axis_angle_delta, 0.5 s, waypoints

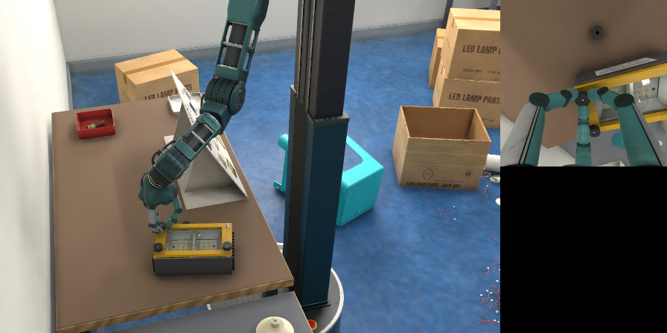R 404 263 95, 0 0 -100, -52 85 0, 19, tips 0 -19 152, 14 8 151, -16 9 152. Base. Camera 463 1443 1117, -20 -79 -58, -97 25 0

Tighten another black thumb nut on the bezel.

position: 0.0 0.0 0.0; rotation: 0.01 0.01 -1.00 54.7; gripper: 0.4; thumb: -0.1 1.5 -0.7; index: -1.8 -0.6 -1.0; middle: 2.0 -1.2 -1.3
base: 0.0 0.0 0.0
